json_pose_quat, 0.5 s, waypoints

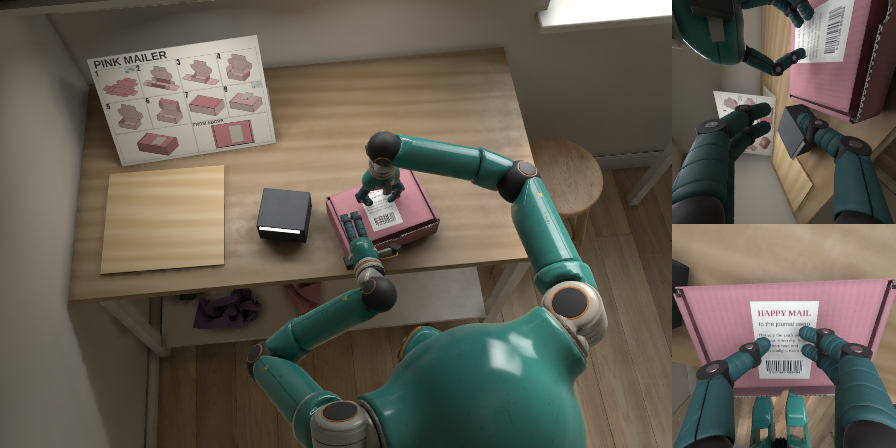R 553 -96 901, 3 0 -100, -7 -100 0, 33, tips 0 -24 146, 12 24 148, -12 28 148. L 482 15 968, 87 -17 -47, -46 9 -88, 29, tips 0 24 146, 12 -22 147, -12 -22 147. Base. Camera -83 288 2286, 40 -17 -90, -44 -90 -3
{"right": {"position": [0.553, -0.096, 0.901], "rotation": [0.001, -0.999, 0.034, -0.016], "gripper": 0.033, "thumb": [0.000, -0.024, 0.146], "index": [0.012, 0.024, 0.148], "middle": [-0.012, 0.028, 0.148]}, "left": {"position": [0.482, 0.015, 0.968], "rotation": [0.329, -0.546, 0.660, -0.397], "gripper": 0.029, "thumb": [0.000, 0.024, 0.146], "index": [0.012, -0.022, 0.147], "middle": [-0.012, -0.022, 0.147]}, "base": [0.000, 0.000, 0.000]}

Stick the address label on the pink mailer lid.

{"right": {"position": [0.541, -0.094, 0.891], "rotation": [0.000, -0.999, 0.040, -0.015], "gripper": 0.028, "index": [0.012, 0.022, 0.147], "middle": [-0.012, 0.022, 0.146]}, "left": {"position": [0.496, 0.052, 0.986], "rotation": [0.340, -0.563, 0.646, -0.388], "gripper": 0.040, "thumb": [0.000, 0.029, 0.146], "index": [0.012, -0.028, 0.147], "middle": [-0.012, -0.028, 0.147]}}
